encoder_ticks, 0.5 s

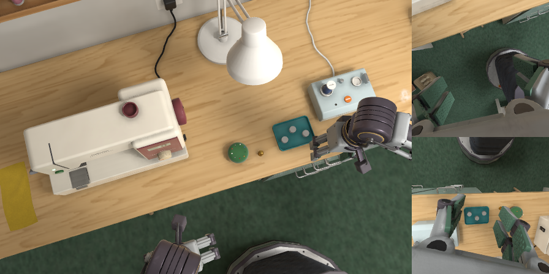R joints 109 41 -87 91 -68 102 -109, 559 -148 237, -6 12 -99, 30 95 9, 65. L joints -9 132 37 110 137 -94 39, 430 269 323, 0 0 -100, 0 -100 0, 112. Torso joints 147. Camera 495 183 1201, 19 -4 -98, -29 -96 -2
3292,2511,1055,3083,1277,3204,810,65,1948,3554,2467,3299,3609,980,2495,112,147

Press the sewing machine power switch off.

3225,2469,1043,3059,1283,3081,1015,47,1948,3553,2467,3300,3609,980,2495,112,147
